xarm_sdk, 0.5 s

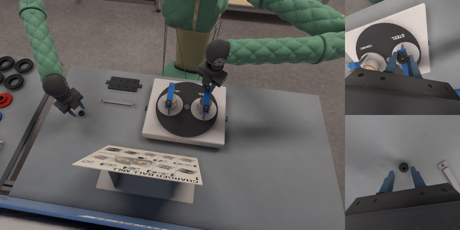R 824 -373 45, 0 0 -100, -93 37 0, 44. L 607 208 182, 0 0 -100, 37 93 0, 29. Base. Camera 1129 197 903, -43 -12 -89, -28 96 0
right.set_servo_cartesian([824.4, -372.8, 45.4, 180.0, 0.1, -111.6])
right.set_gripper_position(338)
left.set_servo_cartesian([606.9, 208.2, 182.4, 180.0, 0.0, 158.3])
left.set_gripper_position(221)
base.move(0.0, 0.0, 0.0)

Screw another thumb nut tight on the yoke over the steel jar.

right.set_servo_cartesian([824.3, -372.9, 46.8, 180.0, 0.1, -111.6])
left.set_servo_cartesian([606.0, 208.6, 182.2, 180.1, 0.0, 125.0])
left.set_gripper_position(1)
